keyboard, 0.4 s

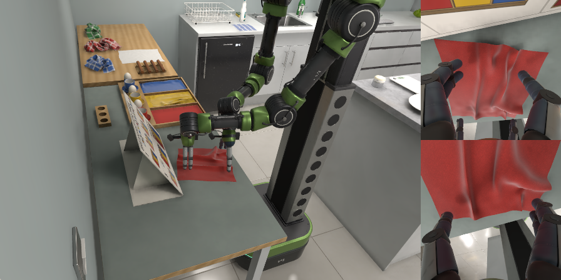R 138 849 1021, 1 100 1, -12 -1 99, 126, tips 0 -78 144, 12 76 145, -12 77 145. L -34 849 1002, 1 100 -1, -9 1 100, 98, tips 0 58 145, 12 -57 147, -12 -57 146. Base. Camera 1685, 5 60 80, 100 -8 0

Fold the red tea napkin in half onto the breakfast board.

R> a1 f14 L> f13 w1
